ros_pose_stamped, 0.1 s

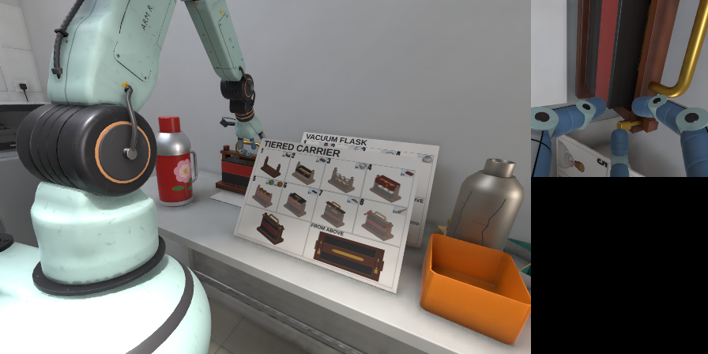R 559 -43 1049, 55 -4 -84, 68 -56 47, 30, tips 0 -23 146, 20 11 147, -20 12 146. Base. Camera -258 -314 1238, 91 25 -32, 28 -96 3
pose: {position: {x: 0.5588, y: -0.0429, z: 1.0494}, orientation: {x: 0.850, y: 0.444, z: 0.243, w: 0.149}}
gripper: {position: 0.0300}
thumb: {thumb_x: 0.0000, thumb_y: -0.0231, thumb_z: 0.1464}
index: {index_x: 0.0199, index_y: 0.0111, index_z: 0.1470}
middle: {middle_x: -0.0200, middle_y: 0.0117, middle_z: 0.1462}
base: {forward: 0.0000, left: 0.0000, turn_left: 0.000}

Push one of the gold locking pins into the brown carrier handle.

pose: {position: {x: 0.5670, y: -0.0429, z: 1.0602}, orientation: {x: 0.831, y: 0.533, z: 0.138, w: 0.085}}
gripper: {position: 0.0299}
middle: {middle_x: -0.0196, middle_y: 0.0113, middle_z: 0.1463}
base: {forward: 0.0000, left: -0.0001, turn_left: 0.000}
